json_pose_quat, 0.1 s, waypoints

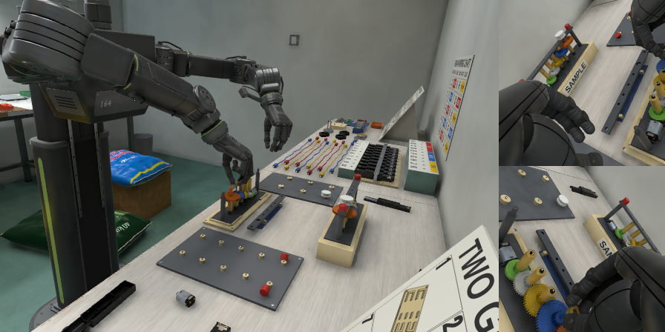R 504 -28 90, 2 -1 -100, 90 44 1, 4, tips 13 29 104, 20 46 105, 5 46 105, -8 35 48, -18 35 44. L 517 147 137, -8 -11 -99, -84 54 0, 18, tips 13 -24 104, 20 -55 106, 5 -55 105, -8 -34 55, -18 -33 50. Base. Camera 829 -677 377, -39 86 -33, 90 43 6
{"right": {"position": [0.504, -0.028, 0.090], "rotation": [0.008, 0.528, 0.849, 0.002], "gripper": 0.004, "thumb": [0.013, 0.029, 0.104], "index": [0.020, 0.046, 0.105], "middle": [0.005, 0.046, 0.105], "ring": [-0.008, 0.035, 0.048], "little": [-0.018, 0.035, 0.044]}, "left": {"position": [0.517, 0.147, 0.137], "rotation": [0.061, 0.477, -0.876, 0.032], "gripper": 0.018, "thumb": [0.013, -0.024, 0.104], "index": [0.020, -0.055, 0.106], "middle": [0.005, -0.055, 0.105], "ring": [-0.008, -0.034, 0.055], "little": [-0.018, -0.033, 0.050]}, "base": [0.000, 0.000, 0.000]}

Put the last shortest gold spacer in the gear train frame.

{"right": {"position": [0.503, -0.027, 0.085], "rotation": [0.010, 0.528, 0.849, 0.002], "gripper": 0.000, "thumb": [0.013, 0.035, 0.102], "index": [0.019, 0.043, 0.104], "middle": [0.005, 0.042, 0.103], "ring": [-0.008, 0.036, 0.048]}, "left": {"position": [0.517, 0.148, 0.137], "gripper": 0.017}}
